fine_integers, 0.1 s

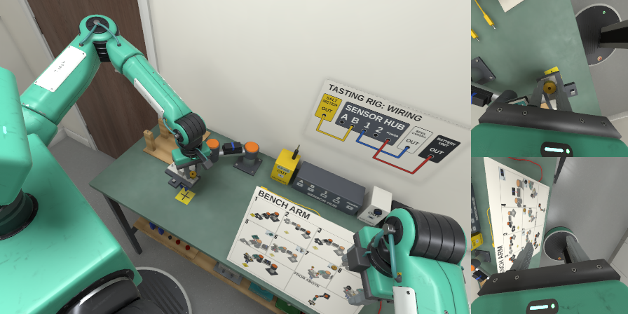R 440 -461 367, -1 0 -100, -81 -59 1, 70. L 453 59 192, 1 -1 -100, -95 33 -1, 25. Base. Camera 140 -346 880, 52 39 -76, 69 -72 10
44031,-46066,36690,28004,-14168,-108,7017,45325,5895,19168,-18208,25560,-136,2491,0,0,0

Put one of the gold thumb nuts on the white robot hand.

44061,-46036,36687,28001,-14167,-106,7017,45527,5874,18764,-18204,25554,-145,1494,3,-3,-1
